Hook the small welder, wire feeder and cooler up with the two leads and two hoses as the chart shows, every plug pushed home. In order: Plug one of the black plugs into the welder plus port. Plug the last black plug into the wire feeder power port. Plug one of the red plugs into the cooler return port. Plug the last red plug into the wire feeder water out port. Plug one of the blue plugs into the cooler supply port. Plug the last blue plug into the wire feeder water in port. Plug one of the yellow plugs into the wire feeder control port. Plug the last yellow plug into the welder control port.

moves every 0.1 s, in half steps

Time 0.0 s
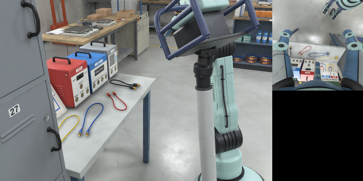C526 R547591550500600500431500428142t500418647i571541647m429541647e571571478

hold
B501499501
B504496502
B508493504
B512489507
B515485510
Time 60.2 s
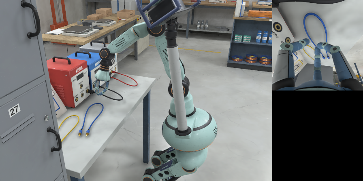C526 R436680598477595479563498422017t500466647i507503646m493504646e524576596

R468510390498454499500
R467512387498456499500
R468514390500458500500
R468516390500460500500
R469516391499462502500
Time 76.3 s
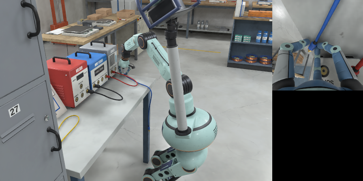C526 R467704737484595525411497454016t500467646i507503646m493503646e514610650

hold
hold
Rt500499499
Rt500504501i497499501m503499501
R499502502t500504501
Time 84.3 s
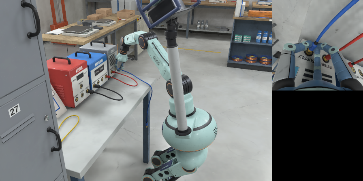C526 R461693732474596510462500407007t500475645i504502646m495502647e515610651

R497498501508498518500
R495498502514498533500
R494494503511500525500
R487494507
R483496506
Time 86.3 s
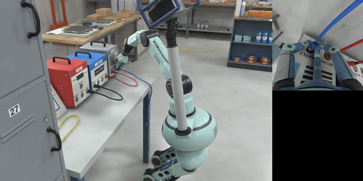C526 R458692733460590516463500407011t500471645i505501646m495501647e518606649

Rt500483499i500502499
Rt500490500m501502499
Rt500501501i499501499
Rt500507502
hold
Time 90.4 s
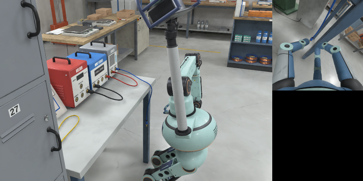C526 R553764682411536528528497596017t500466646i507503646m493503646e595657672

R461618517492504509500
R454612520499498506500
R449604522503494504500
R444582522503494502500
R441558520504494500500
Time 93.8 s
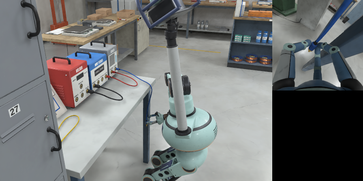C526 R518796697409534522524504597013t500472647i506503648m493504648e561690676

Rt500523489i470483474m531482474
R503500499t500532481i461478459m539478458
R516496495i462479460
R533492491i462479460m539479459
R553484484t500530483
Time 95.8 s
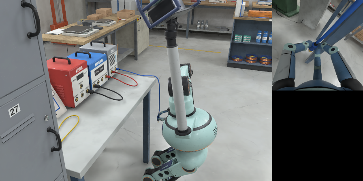C526 R542780687409535523526505596007t500475645i505502647m495502647e583673676

R533424470495504497500
R533412470497502494500
R529404473500496491500
R523398476506492490500
R518398480510488487500
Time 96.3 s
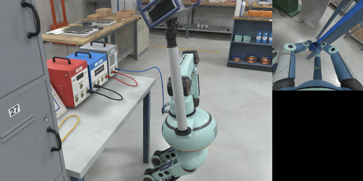C526 R550757679412542523527503596007t500476645i505502647m495502647e591645672

R513396482513482485500
R509396484517478482500
R503400486520476481500
R500402488523472479500
R496406491527470476500
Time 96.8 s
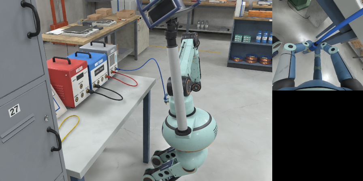C526 R552730675417554515507483598007t500476645i505502647m495502647e584611660

R493410492528468474500
R489414491528468474500
R487416490529468473500
R486420492529466473500
R483422493529466473500
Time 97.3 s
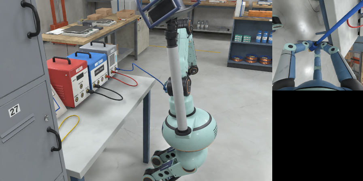C526 R549707672430571509471460587007t500476645i505502647m495502647e566585638

R477426492529466473500
R473428494532464472500
R467434493531460474500
R461438492530460475500
R454448492529458477500
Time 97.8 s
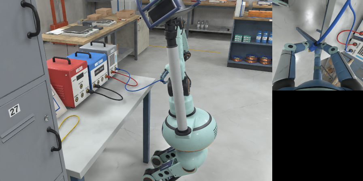C526 R542688670447584511434451557007t500476645i505502647m495502647e548572610

R447454493528456479500
R442462497526454482500
R436468499523452483500
R432474499521452482500
R428480498520452484500
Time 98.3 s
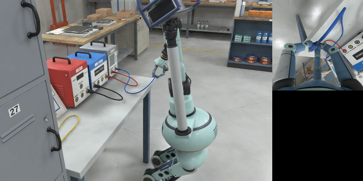C526 R526679669459590512410457511007t500476645i505502647m495502647e542570593

R425486499519450487500
R424492501518452489500
R422496504518452489500
R417500504517452491500
R416504506517454491500
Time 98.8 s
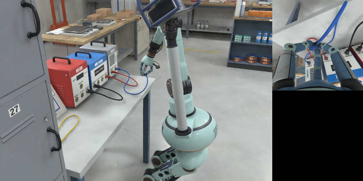C526 R505677670465593510412471463007t500476645i505502647m495502647e542570593

R415508505517454491500
R413512504516456493500
R413514504516458495500
R410516505516460495500
R408520505515460494500
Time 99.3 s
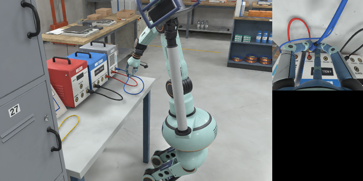C526 R481680671468594510433486427007t500476645i505502647m495502647e536572601

R406526509514462496500
R408532513513466498500
R410534514513470498500
R412536515512474500500
R424534517507482499500
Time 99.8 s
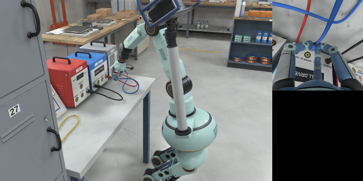C526 R456688674469594512459498409007t500476645i505502647m496502647e523580613

R439528519504490500500
R454518517503496502500
R467510514
R484504507
hold
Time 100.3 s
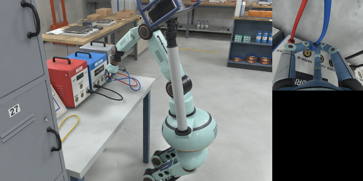C526 R444693677468594512464500407007t500476645i505501647m496502647e515586618

hold
hold
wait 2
R500500500
hold
hold
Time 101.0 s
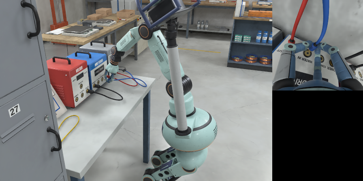C526 R444693678468594512464500407007t500476645i505501646m496502647e515586618

hold
hold
hold
hold
hold
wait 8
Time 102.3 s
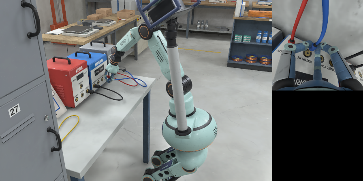C526 R444693677468594512464500407007t500476645i505501646m496502647e515586618

hold
hold
hold
hold
Rt500526486i465482466m535480465
Rt500521491i470485475m530483474
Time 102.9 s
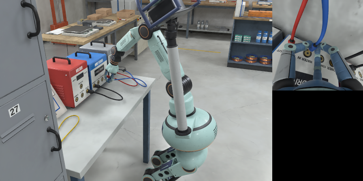C526 R444693678468594512464500407007t500476645i505501646m496502647e515586618

hold
hold
Rt500521490i470485474
hold
hold
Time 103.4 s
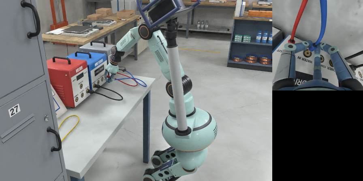C526 R444693678468594512464500407007t500475646i505500646m495501647e515586618

hold
hold
Rt500512494m529490475
Rt500515492i466489471m534487470
Rt500495505i495506502m505504501
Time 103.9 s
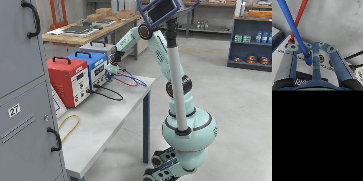C526 R444693677468594512464500407003t500485642i505494645m496496646e515586618

hold
Rt500497504m505504500
Rt500502501
Rt500505500
Rt500505500
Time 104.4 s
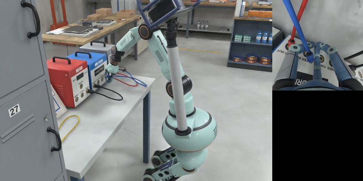C526 R444693677468594512464500407003t500484646i506500649m494501649e515586618

Rt500505500
Rt500505500
Rt500505500
Rt500506500
Rt500506499
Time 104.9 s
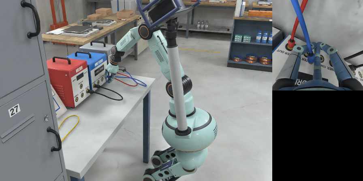C526 R444693678468594512464500407000t500490648i506501649m494503649e515586618

Rt500507499
Rt500507499
R503502495500496500500t500508499
R510508483499486497500t500508498
R516514472500478496500t500516491i478488485m522487485
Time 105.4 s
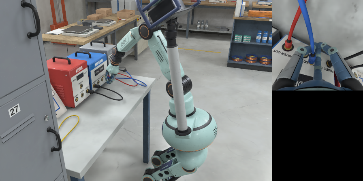C526 R446694675468594510470500404000t500494649i506504650m494505650e516585618

R516518468500472496500t500523484i470482475m530481475
R515522469498468495500t500519488i474484480m526484480
R514528471497468496500t500518489
R512532475497472496500
R508532482499482497500
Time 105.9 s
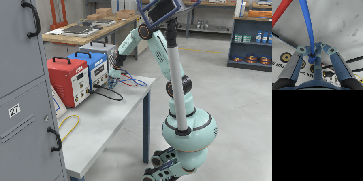C526 R449701667470595501497500400000t500495647i505504649m495504649e515586618

R504528489
R503514495500498500500
hold
R500502500t500519488i473484479m527483479
hold
Rt500497497i499499497m501499497
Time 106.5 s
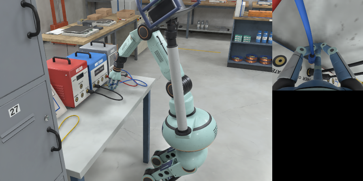C526 R450704666470596500499500400000t500495647i505503649m495504649e514586619

Rt500489498i509505500m491505500
Rt500487499
Rt500482502i509505500m489507502
Rt500478503i509505500m494504502
Rt500478501i509505499
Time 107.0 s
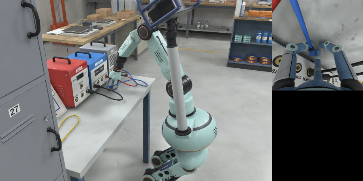C526 R450704666470596500499500400024t500473648i512507647m484510650e514587619

Rt500478500i509505499
Rt500480498i509505498
Rt500487499i510505499
Ri511506500
Ri509504503
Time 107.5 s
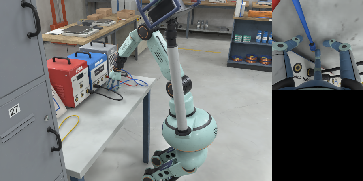C526 R450704666470596500499500400051t500447647i523513644m483511651e514587619

Ri503501504
Ri493496503
R499498502500492496500i491495502
R496488503501470489500i491495502
R494478503501450482500i496497501m500500499
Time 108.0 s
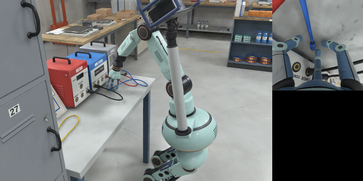C526 R450702666474597498509500400046t500446647i517510647m483511651e513587619

R496476503500440479500i502501500m498500498
R496482503500446479500i504502499m497501498
R497492501500470488500i504503499m497501498
Rm498501498
R502500501
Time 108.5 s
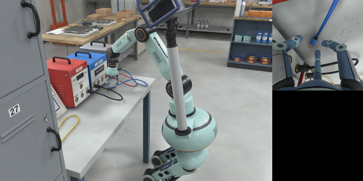C526 R449699666489599491543497410049t500446647i519511647m481511648e510590621

hold
Rt500516500i490494500m510494500
Rt500520500m510494500
Ri490494499m511494499
Ri492495498m508495498
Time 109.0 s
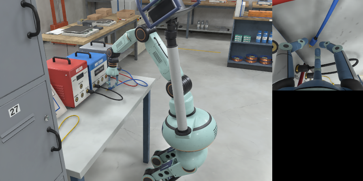C526 R450699666489599491543497410025t500464647i511506647m489506647e510590622

hold
hold
hold
hold
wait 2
R500512500500498500500
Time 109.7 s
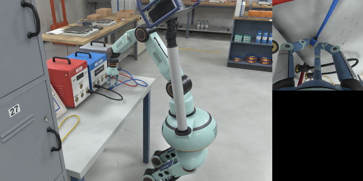C526 R449699666489599491543497410017t500466647i507503646m493503646e510590622

R502524501
R503526499500498500500
R501518498
R501510498
hold
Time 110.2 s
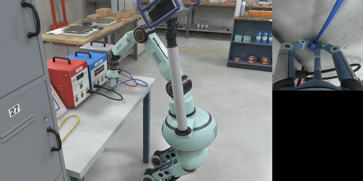C526 R450704666489599491544497410017t500466647i507503646m493503646e509592623

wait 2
Rt500506500i497499501m504499501
hold
Rt500506500
Rt500506500m503499499
Rt500513495i483491488m517490488
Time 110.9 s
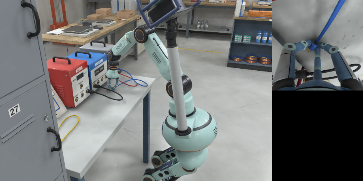C526 R450704666489599491544497410013t500472647i507503648m494504648e509592623

Rt500524488i469483473m531482472
Rt500532480i461478458m539478457
R500496500t500531482i462479460m538478459
R499482502502504501500
R501466503502510501500
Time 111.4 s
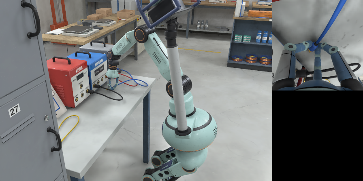C526 R450702666488599492543498410007t500476645i505502646m496503647e509591622

R503462506502530505500
R505466512504550509500
R507474516504558509500
R508480518503560511500
R506484522501560510500
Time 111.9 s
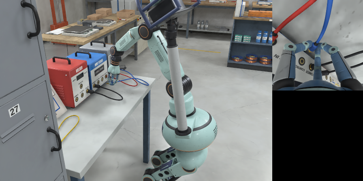C526 R451694670479598502501502400007t500476645i505502646m496503647e515585618

R501488523500558512500
R486494522500548512500
R469496522501534510500
R464500519500518504500
R469502515
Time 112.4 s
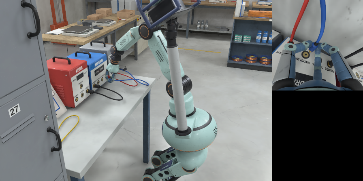C526 R446692676474596510464500407007t500476645i505502646m496503647e515586618

R482502508
R495500502502500501500
hold
hold
hold
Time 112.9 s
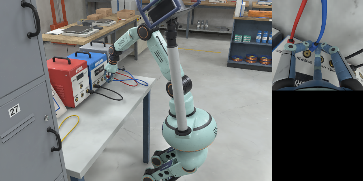C526 R444692677473596511463500407007t500476645i505502646m496503647e514587619

R493500505500502500500
R485500510500504500500
R482502508
R483500506
R487500507
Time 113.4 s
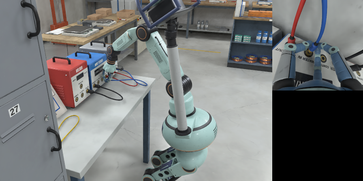C526 R440693679474596511462500408007t500476645i505502646m496503647e511589620

R490500506
R494500503
hold
hold
hold
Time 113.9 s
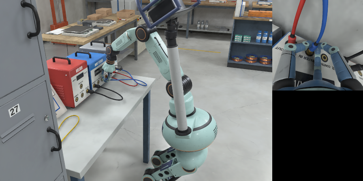C526 R439693680474596511462500408007t500476645i505502646m496503647e511590621

R497500498507500520500
R496500500513500535500
R495498504511500525500
R489498508
R484498507
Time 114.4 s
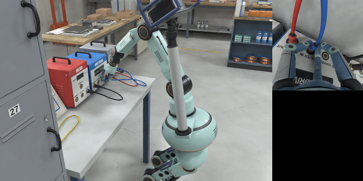C526 R438693680459589517462500408007t500476645i506501646m497503646e514587619

R483498506
R479496509
R478496511
R483496506
R485496506
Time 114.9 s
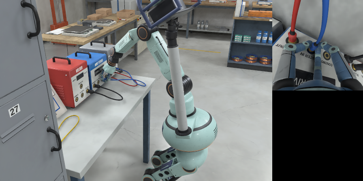C526 R436693681459590517461500408007t500476645i507501647m498503646e512588620

R491498504
R497498501
R501498498
R504498497
hold
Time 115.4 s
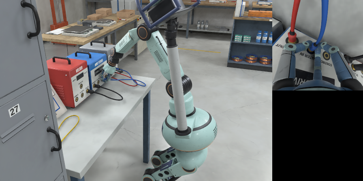C526 R436693681458589518462500408007t500476645i506501646m497502646e513587620

R503498499
hold
hold
Rt500494499i492498495m507495494
Rt500482499i500502499m498501499
Rt500483499
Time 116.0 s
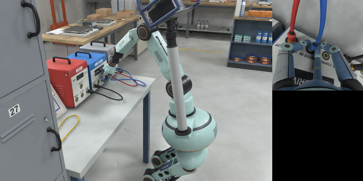C526 R436693680458589517462500407017t500465644i507502646m494503646e513587620

Rt500482499
R502500501t500497501
Rt500504502i498500499
Rt500507502
Rt500505501
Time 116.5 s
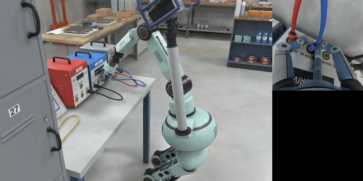C526 R437693681458589517462500408021t500461646i507503646m493505646e514587619

hold
hold
hold
R510480490
R519460479
R529446464
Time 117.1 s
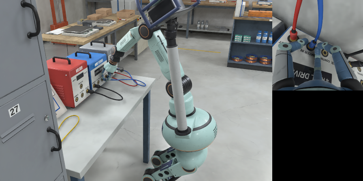C526 R439688678458589518462500408020t500463646i507503646m493504646e516584617

R535444458
R542456471
R544472488
R529486498
hold
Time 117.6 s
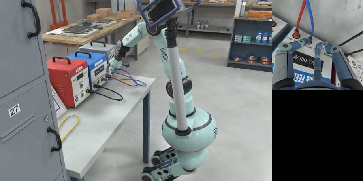C526 R449678672458589518462500408020t500463646i507503646m493504646e526577608

hold
hold
hold
B500505500
B501512500
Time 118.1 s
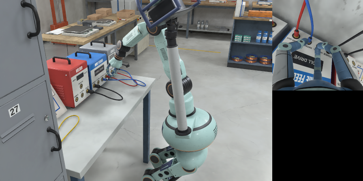C526 R449678672458589517462500408020t500463646i507503646m493504646e526577607

B501520500
B502526500
B502530500
B502531500
B502529500
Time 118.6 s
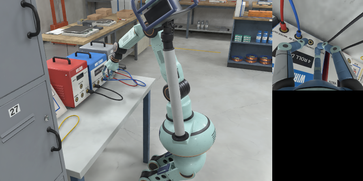C526 R442678659458589517462500408020t500463646i507503646m493504646e520577595

B502523500
B501517500
B500509500
hold
hold
